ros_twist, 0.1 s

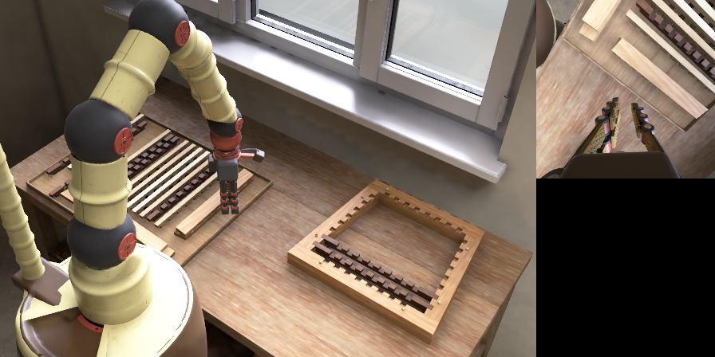R 488 63 112, 0 -1 -100, 78 63 -1, 23. Base. Camera -485 -761 1388, 59 43 -68, 58 -81 0

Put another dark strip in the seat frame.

twist: {linear: {x: -0.058, y: 0.222, z: 0.004}, angular: {x: -0.04, y: -0.07, z: 0.38}}
gripper: {position: 0.023}
cmd_vel: {linear: {x: 0.000, y: 0.000}, angular: {z: 0.00}}
